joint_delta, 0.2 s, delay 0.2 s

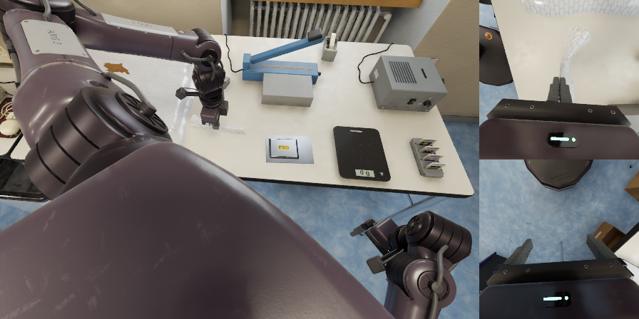R joints -3 4 -24 113 7 -110 28, 395 -98 852, 0 0 -100, 17 98 -1, 110. L joints 27 90 -54 104 -61 -9 53, 345 477 837, 3 4 -100, 76 65 5, 1. Torso joints 761. Camera 97 54 1455, 32 38 -87, 77 -64 0

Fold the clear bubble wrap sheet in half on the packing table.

R501500500498500500500500 L400556391667783260524499
